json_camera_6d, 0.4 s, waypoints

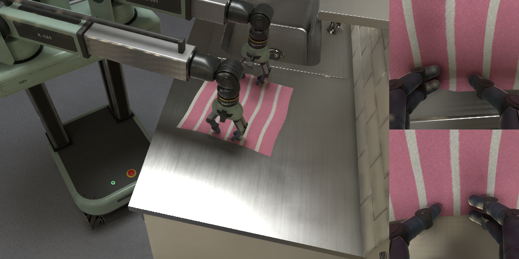R 96 9 1131, 3 62 79, 93 28 -25, 38, tips 0 -27 145, 12 28 146, -12 28 146. L 196 -182 1277, -1 61 79, -93 -30 22, 39, tips 0 28 145, 12 -28 146, -12 -28 147. Camera 1836, 2 -60 -80
{"right": {"position": [0.096, 0.009, 1.131], "rotation": [0.372, -0.738, 0.562, 0.928, 0.277, -0.251], "gripper": 0.038, "thumb": [0.000, -0.027, 0.145], "index": [0.012, 0.028, 0.146], "middle": [-0.012, 0.028, 0.146]}, "left": {"position": [0.196, -0.182, 1.277], "rotation": [-0.370, 0.737, -0.566, -0.929, -0.299, 0.218], "gripper": 0.039, "thumb": [0.000, 0.028, 0.145], "index": [0.012, -0.028, 0.146], "middle": [-0.012, -0.028, 0.147]}}

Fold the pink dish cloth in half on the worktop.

{"right": {"position": [0.084, 0.006, 1.136], "rotation": [0.410, -0.726, 0.551, 0.912, 0.328, -0.247], "gripper": 0.042, "thumb": [0.000, -0.031, 0.146], "index": [0.012, 0.028, 0.146], "middle": [-0.012, 0.028, 0.146]}, "left": {"position": [0.193, -0.181, 1.280], "rotation": [-0.410, 0.723, -0.557, -0.912, -0.331, 0.242], "gripper": 0.041, "thumb": [0.000, 0.030, 0.146], "index": [0.012, -0.028, 0.147], "middle": [-0.012, -0.028, 0.147]}}
